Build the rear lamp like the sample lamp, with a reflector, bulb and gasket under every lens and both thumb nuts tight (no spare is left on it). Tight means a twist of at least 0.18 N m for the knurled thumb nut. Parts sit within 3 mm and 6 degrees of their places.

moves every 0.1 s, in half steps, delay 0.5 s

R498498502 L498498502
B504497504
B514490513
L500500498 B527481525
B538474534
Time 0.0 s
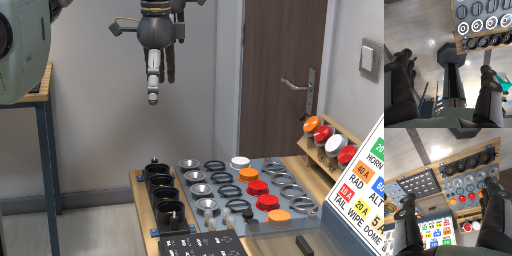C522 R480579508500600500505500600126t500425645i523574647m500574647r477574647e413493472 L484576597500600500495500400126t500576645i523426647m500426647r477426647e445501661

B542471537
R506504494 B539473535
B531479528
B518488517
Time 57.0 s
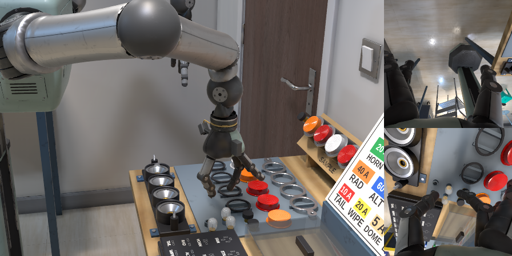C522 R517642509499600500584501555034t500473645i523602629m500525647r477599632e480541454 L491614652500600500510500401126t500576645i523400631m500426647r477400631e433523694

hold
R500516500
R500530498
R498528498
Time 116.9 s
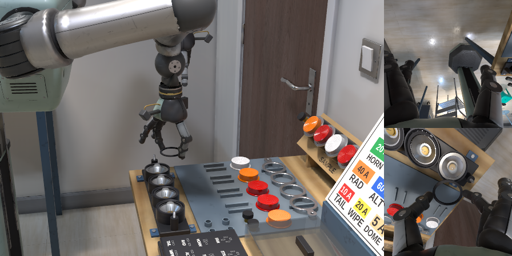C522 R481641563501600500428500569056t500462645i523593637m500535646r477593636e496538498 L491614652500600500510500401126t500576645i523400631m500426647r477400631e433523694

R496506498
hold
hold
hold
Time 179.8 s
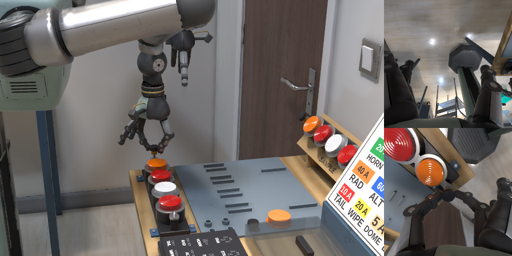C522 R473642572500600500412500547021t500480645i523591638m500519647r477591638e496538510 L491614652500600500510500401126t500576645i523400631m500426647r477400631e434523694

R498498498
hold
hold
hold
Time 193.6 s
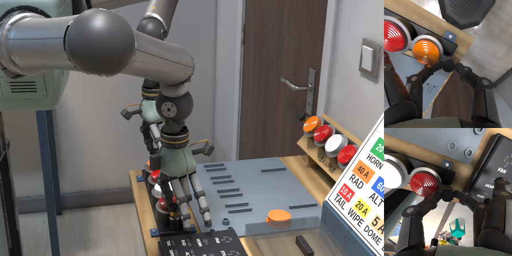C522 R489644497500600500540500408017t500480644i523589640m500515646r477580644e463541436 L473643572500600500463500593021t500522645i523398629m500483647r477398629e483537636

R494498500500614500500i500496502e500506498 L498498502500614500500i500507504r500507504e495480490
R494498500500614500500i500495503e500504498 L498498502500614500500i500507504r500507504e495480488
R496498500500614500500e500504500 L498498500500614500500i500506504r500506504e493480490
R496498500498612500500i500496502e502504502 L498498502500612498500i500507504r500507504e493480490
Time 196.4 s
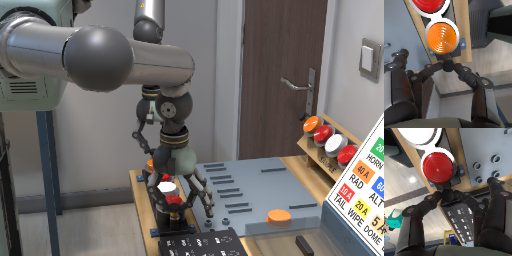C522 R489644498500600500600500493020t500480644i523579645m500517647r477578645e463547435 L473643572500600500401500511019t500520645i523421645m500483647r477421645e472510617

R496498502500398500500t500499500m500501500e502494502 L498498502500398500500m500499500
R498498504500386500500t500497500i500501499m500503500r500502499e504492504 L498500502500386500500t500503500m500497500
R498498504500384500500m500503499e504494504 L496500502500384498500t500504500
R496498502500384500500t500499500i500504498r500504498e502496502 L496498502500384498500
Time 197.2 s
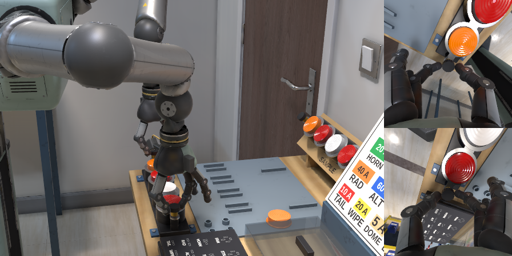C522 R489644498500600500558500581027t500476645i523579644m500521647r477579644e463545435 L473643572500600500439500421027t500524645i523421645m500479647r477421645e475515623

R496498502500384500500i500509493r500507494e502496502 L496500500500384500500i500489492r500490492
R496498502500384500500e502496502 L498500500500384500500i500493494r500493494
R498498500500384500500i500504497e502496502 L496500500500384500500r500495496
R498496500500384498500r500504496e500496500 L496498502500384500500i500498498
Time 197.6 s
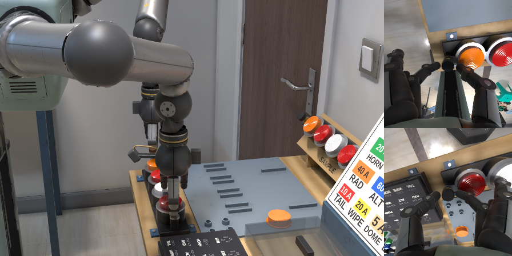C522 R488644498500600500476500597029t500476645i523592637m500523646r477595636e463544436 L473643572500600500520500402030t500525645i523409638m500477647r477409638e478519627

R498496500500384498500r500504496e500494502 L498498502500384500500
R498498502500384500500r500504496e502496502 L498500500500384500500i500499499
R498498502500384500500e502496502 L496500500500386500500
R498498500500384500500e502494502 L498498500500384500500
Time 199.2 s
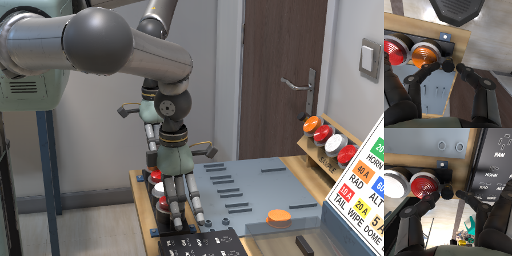C522 R488643497500600500555500416030t500475645i523603629m500523646r477598634e463540436 L473643572500600500449500586030t500525645i523398629m500477647r477397629e483538637

R498498500
L498498502
Rt500501500m500499500r500505495 L496498502500502500500t500498500m500503500
R498498502500504500500t500504500m500495500 L496498502500504500500t500495500m500506500
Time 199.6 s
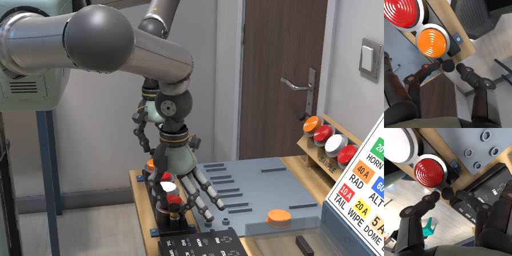C522 R489643497500600500589500455030t500475645i523603629m500523646r477597634e463540437 L473643572500600500413500549030t500525645i523398629m500477647r477397629e483540637

R496498502500506500500 L498498500500506500500t500495500
R496498502500508500500t500504500 L498500500500508500500t500495500m500506500
R498498500500512500500t500504500m500495500 L498500500500512500500t500497500m500506500
R498498500500528500500t500504500m500501500 L498500500500528500500t500497499m500504498
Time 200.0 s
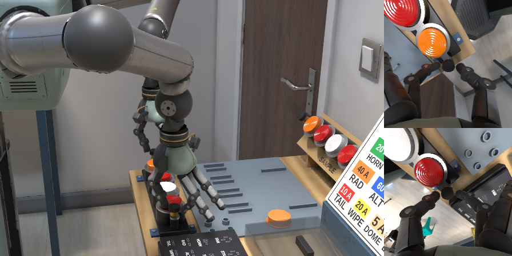C522 R489643497500600500589500454030t500475645i523603629m500523646r477597634e463540437 L473643572500600500413500549030t500525645i523398629m500477647r477397629e483541638

R498498502498548500500t500502500m500497499 L498500500500548500500t500494498i500502502m500509496r500502501e498488496
R498498502498572500500t500505498i500498502m500492497r500503497e504500504 L498498500500574500500t500491496i500505504m500513494r500505504e498482494
R500498502500594498500t500508497i500494505m500486495r500499501e502500500 L498498500498596500500t500491497i500506505m500514495r500506505e498482494
R500498502500606498500i500492506r500496503e502502500 L498498500498606500500t500490497i500506505r500506505e498482494
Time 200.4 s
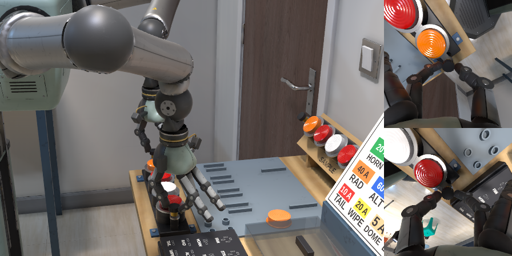C522 R488643497500600500586501449022t500479645i523603629m500519647r477598634e463540436 L473643572500600500416500555021t500521645i523398629m500482648r477397629e484540637

R498498502500608500500t500509497i500493506r500495504e502504500 L498498500500610498500t500491497i500506505r500506505e496482492
R498498500500608500500i500494505r500495504e500506500 L498498500500610498500i500507505r500506505e496482492
R500498500500608500500i500493505r500495504e500504500 L496498500500610500500i500507504r500507505e496480492
R500498500500608500500e502504500 L498498500500608500500i500507504r500506504e496480492
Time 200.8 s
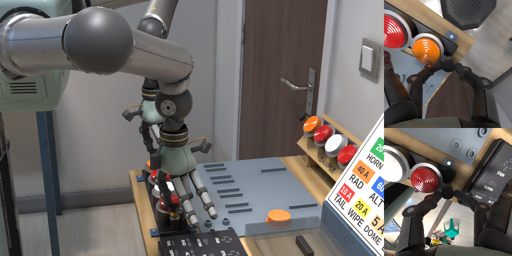C522 R488643497500600500549500413021t500479645i523601631m500518646r477597634e463541436 L473643572499600500455500589020t500521645i523401632m500483647r477401632e483537636

R498498500500606500500e502504500 L498498500500608500500i500507504r500503502e496482492
R498498500498608498500i500496502 L498498500500610500500i500506504r500503502e496480492
R500498500498608500500i500495503 L498498502500610500500i500506503r500503502e495480490
R500498500500608500500 L498498502500610500500i500506503e495480490
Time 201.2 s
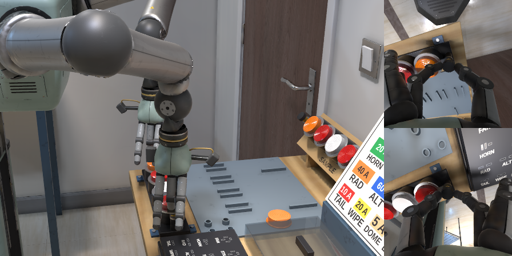C522 R488643498499600500470500404020t500479645i523593637m500517646r477591638e462542436 L473643572500600500535500593019t500521645i523409638m500484647r477408638e482533634

R498498500500610500500i500495502 L498498502500610500500i500506503r500501500e493480490
R498498498500610500500 L498498500500610500500e493480490
R498498498498608500500 L498498500500612500500r500501500e493480488
R496498500498608500500i500496502 L498498500500610500500r500503502e493480488
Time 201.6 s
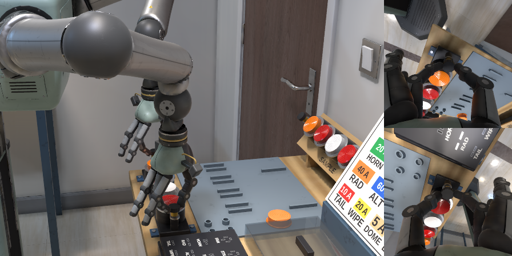C522 R488643498500600500411500454020t500479645i523586641m500517646r477587641e463542436 L473643572500600500592500539019t500521645i523416642m500484647r477413641e481529632

R496498500500608500500 L498496500500610500500r500505502e491480489
R496498500500608500500 L496496500500610500500e491480489
R496496500500608500500 L496496500498610500500e491478489
R496496500500608500500 L498496500498610500500r500504501
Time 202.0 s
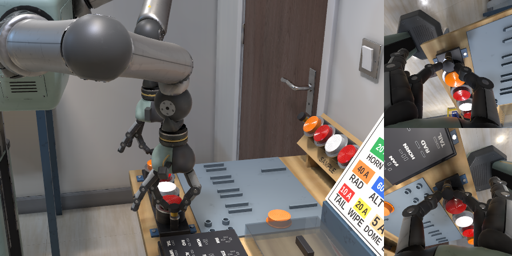C522 R489643498500600500406500533020t500480645i523581643m500518646r477587641e463543436 L473643572500600500591500459019t500521645i523422645m500483647r477414642e480524629

R496498500500606500500 L498496502500608500500
R496498500500608500500 L498496502500610500500
R496496500500608502500e502500502 L498496500500610500500e489480485
R496496500500608502500e502498502 L498496500498610500500e487478483
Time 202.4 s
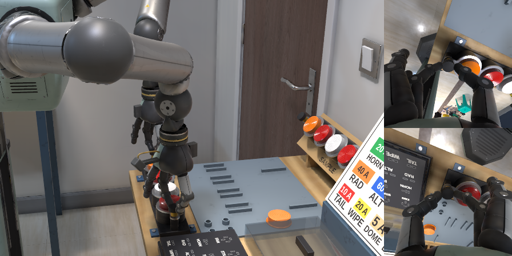C522 R489643498500600500459500591020t500480645i523578645m500518646r477587641e463544435 L473643572500600500531500405020t500520645i523422645m500483647r477420644e478520626

R498498500500608500500e502502502 L498496500498610500500e489478483
R496498500500608500500e502504500 L498496500500610500500e489482483
R496496502500608500500e502502500 L498496500500610500500e489482483
R498496502500608500500e502504502 L498496500498608500500e489482485
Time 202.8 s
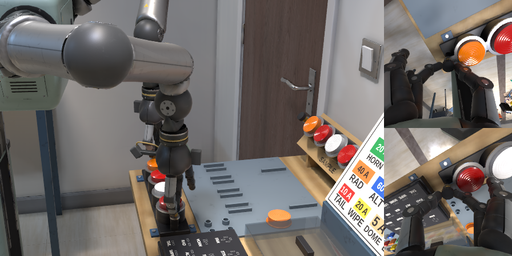C522 R489643498500600500537500593020t500480645i523578645m500518646r477587641e462545435 L473643572500600501452501412019t500520645i523422645m500483647r477423645e476516623

R498498502500600500500e502504502 L498496502498602500500e489484485
R498498502500562500500 L498496502500564500500
L498496502500522500500
Rt500507498m500489497
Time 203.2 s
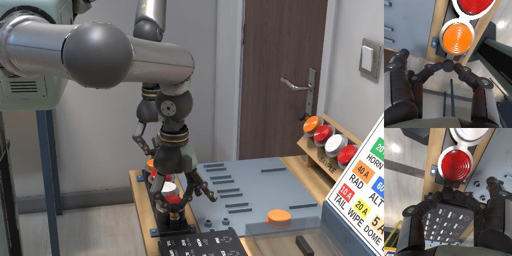C522 R489643497500600500593500537020t500480645i523578645m500518646r477587641e462546435 L473643572500600501403500476019t500520645i523422645m500483647r477423645e473512619

Rt500505498i500501499m500493498
Rt500504499i500504498m500494499r500504497
Rt500505498i500505497m500493498
Rm500494498
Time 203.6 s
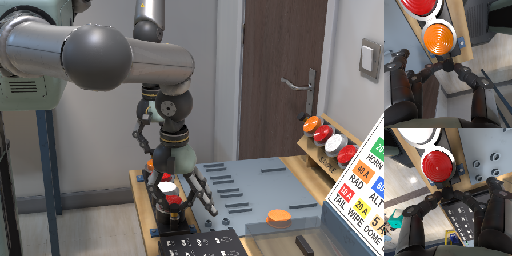C522 R489643497500600500600501490020t500480645i523578645m500518646r477587641e462546435 L473643572500600500403500524020t500520645i523422645m500483647r477423645e472509616

Rt500505498i500505498m500495498r500505496 L498494502
Ri500505498r500506496
Ri500504498m500494498
Rt500506498i500501499m500493498
Rt500507498i500498501m500492497r500501499
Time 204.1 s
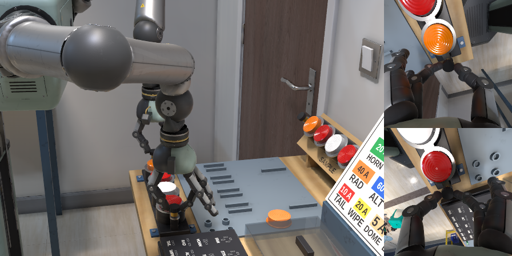C522 R489643497500600500600500490021t500479645i523581643m500518647r477588641e462546435 L473643572500600500403500524020t500520645i523422645m500483647r477423645e472509616

Rt500503499i500499501m500496499 Lt500496499m500507498
R498498502500496498500t500499500i500501500m500501500r500498501 L498496502500496500500t500499500m500501500
R498498502500482498500i500501500 L498496502500482500500t500501500m500499500
R498498502500464500500t500499500m500501500r500498501 L498496502500464500500
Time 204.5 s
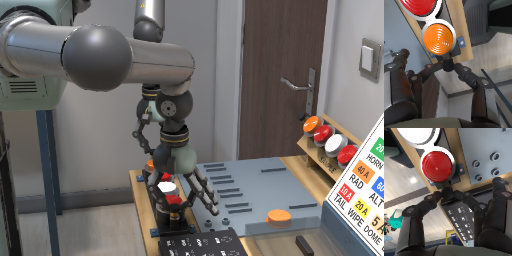C522 R489643497500600500600500491021t500479645i523586641m500518646r477592638e462546435 L473643572500600500403500524020t500520645i523422645m500483647r477423645e472509616

R498498502498440500500t500499500m500501500r500501500 L498498502500438500500t500501499m500499499
R498498502498414500500t500499500m500502500r500501500e504494504 L498500502500412500500t500501499i500498499m500499499r500498499
R498498502500398500500t500497500m500503500e502492504 L498500502500396500500t500504499i500497499m500495499r500497499
R496498502500394500500e502494502 L498498502500392500500t500505500m500495500
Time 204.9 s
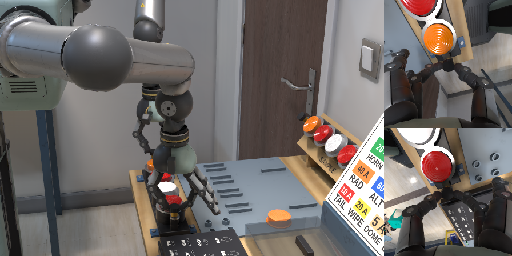C522 R489643497500600500600500494022t500478645i523586641m500518647r477591639e462546435 L473643572500600500402500521021t500521645i523422645m500482648r477423645e472509617

R496498502500392500500t500499500i500506496m500502500r500503497e502496502 L496498500500390498500t500504500i500498499m500496500
R496498502500392500500i500509494m500502500r500506496e502498502 L496500502500390500500t500501500i500492495r500491495
R496496502500392500500i500512491r500508493e502498502 L496498502500390500500t500499500i500486492r500487493
R496498502500392500500i500511492r500508494e502496502 L496498504500390500500t500498500i500486492r500486492
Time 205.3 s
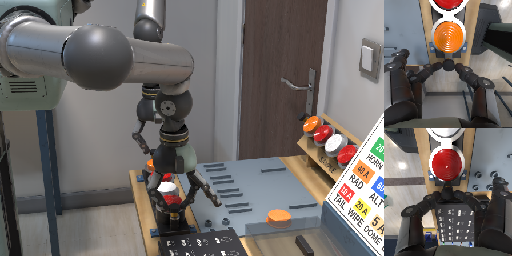C522 R489643497500600500590500544025t500477645i523586641m500520647r477592638e463545435 L473643572500600500405500468024t500523645i523421645m500481647r477422644e474513621

R498500502500392500500i500507494e502496504 L496500502500390500500i500487491m500501500r500488492
R498496500500392500500i500506494e500496502 L496498500500392500500i500493494r500490492
R496496500500392500500i500503497r500504496e500496502 L496498500500390500500r500492494
R496498500500392498500i500502498r500504496e502496502 L496498502500388500500i500496496
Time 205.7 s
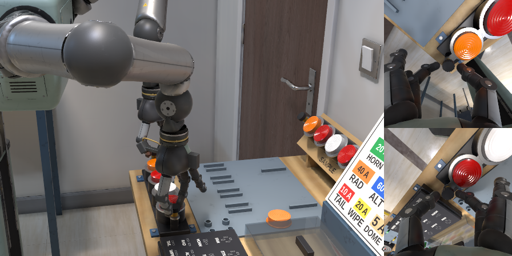C522 R489643498500600500530500595029t500475645i523593638m500522647r477592638e463545435 L473643572500600500459500409032t500526645i523416642m500476647r477417642e476516624

R498500502500392498500e504498502 L496500502500390500500i500494495r500497498
R498498502500392500500e504496504 L498500500502390500500
R498498500500392500500e502498504 L498500500502390500500
R498496500500392500500e500496502 L498498500500390500500
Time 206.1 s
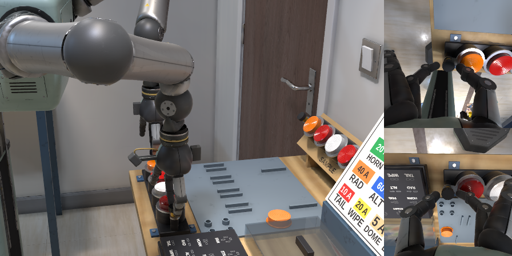C522 R489643498500600500452499587030t500475645i523601631m500523647r477598633e462544435 L473643572500600500539500408030t500525645i523403634m500477647r477402633e478521628

R496498500500392500500e502496504 L498500502500390500500
R496498502500392498500e502498504 L498500502500390500500
R498498502500392498500e502496504 L498498500500390498500
R498498500500392500500e502496504 L498500500500390500500
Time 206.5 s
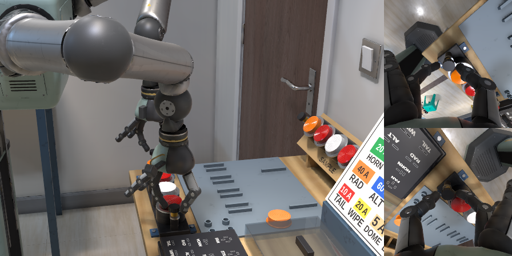C522 R488643498500600500403500526030t500475645i523602629m500523647r477598633e463543435 L473643572500600500594500466030t500525645i523399631m500477647r477397629e480525630

R500496500500392500500e502496502 L498498500500390500500
R500498500500392500500e502496502 L498498502500388500500
R498500500500392500500e502496504 L498500502500388500500
R498498502500394500500 L498500502500392500500
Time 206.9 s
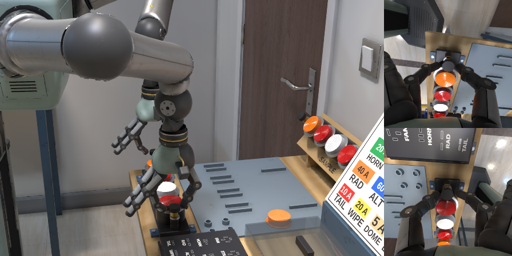C522 R488643498500600500415500448030t500475645i523602629m500523647r477598633e463542436 L473643572500600500589500546030t500525645i523397629m500477647r477397629e481530633

R498496504500392498500 L500498500500392500500e504516506
R498498502500392498500 L498498500500390500500e502514504
R498498502500394500500 L498498502500392500500e502516506
R498498502500394500500 L498498502500392500500e502520508
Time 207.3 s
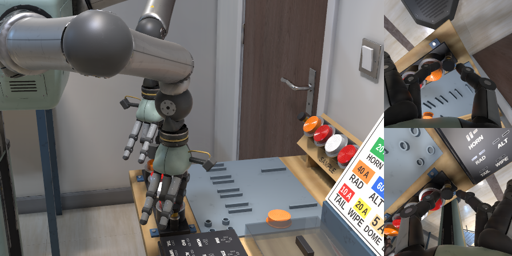C522 R488643497499600500479500402030t500475645i523602629m500523647r477598633e463541436 L473643572500600500525500597030t500525645i523397629m500477647r477397629e482535635

R500498504500418500500 L500500502500416498500e502514504
R498500502500458500500 L498500502500458500500
hold
hold
